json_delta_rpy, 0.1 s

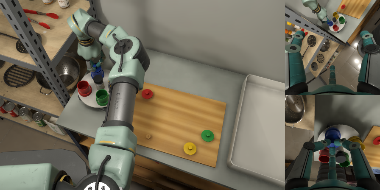R 624 -116 961, 0 0 -100, -66 -75 -1, 10, tips 0 -14 146, 11 7 145, -11 6 146. L 373 136 1263, 46 -51 -73, -80 -60 -8, 142, tips 0 82 147, 71 -41 147, -71 -41 147. Base. Camera -30 -308 1784, 52 0 -86, -5 -100 -3

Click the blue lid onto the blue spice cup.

{"right": {"position": {"x": 0.0, "y": 0.0, "z": -2.6}, "grip": 0.00}}
